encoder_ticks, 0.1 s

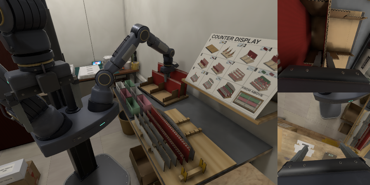R joints -9 11 15 84 -21 94 24, 407 -179 378, 0 0 -100, 0 100 0, 110. L joints 51 29 -32 76 12 60 -98, 206 688 116, -1 0 -100, -30 -95 0, 15. Torso joints 592. Base. Camera 759 -250 585, -60 64 -47, 75 67 -4
1947,2168,2219,3001,1809,3120,2320,110,2624,2376,1685,2912,2179,2725,933,15,592,0,0,2048

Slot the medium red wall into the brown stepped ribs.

1947,2168,2219,3001,1809,3120,2319,110,2616,2359,1681,2902,2169,2751,940,15,592,0,0,2048
